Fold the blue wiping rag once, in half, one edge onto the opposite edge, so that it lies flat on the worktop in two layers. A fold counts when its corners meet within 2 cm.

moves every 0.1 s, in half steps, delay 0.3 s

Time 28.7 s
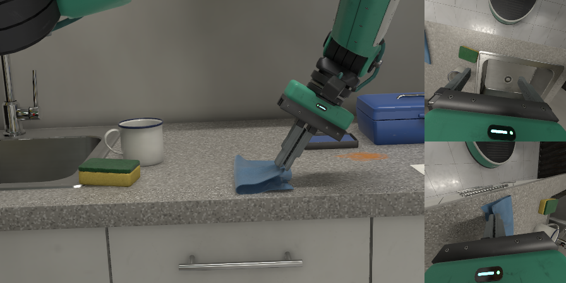C514 R525569494447585498415447497002e546474414 L417513505500600500400500499110e329472477

R504520495500500471500
R500522496500500467500
R497516497500500467512
R497510497500500465500
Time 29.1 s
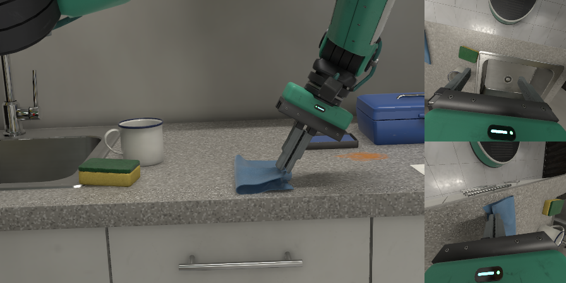C514 R526570494454589499412454497002e546472415 L417513505500600500400500499110e329472477

R500502496501500463500
R506498492501500463500e455440546
R514496489500500465500e451440546
R517496486500500476500e471468526
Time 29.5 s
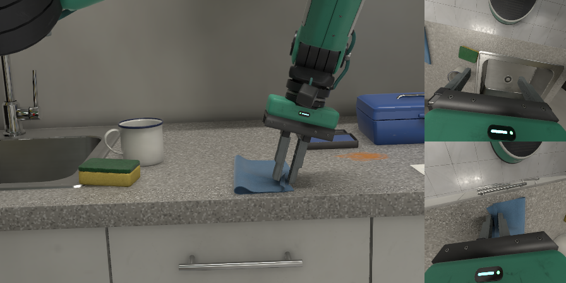C514 R526575493477597499403477497014e541464419 L417513505500600500400500499110e329472477

R516500483500500491497e497496501
R516508483e508512497
R512512488e505514502
R503510493e501512507
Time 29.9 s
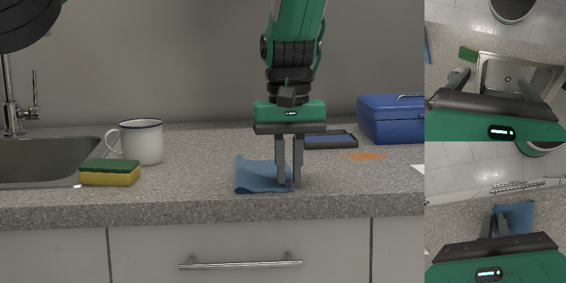C514 R529575492500600500400500497014e533453426 L417513505500600500400500499110e329472477

Re499506506
R499490497
R505474498500500500529
R514446502
